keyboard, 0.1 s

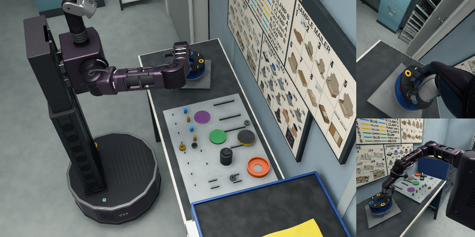R -81 1436 1479, -3 100 1, 8 -1 100, 19, tips 13 22 104, 21 54 105, 5 53 105, -8 35 48, -18 35 43. Base. Camera 1577, -5 78 62, 100 7 0

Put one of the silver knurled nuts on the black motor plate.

> f1 w3 x14
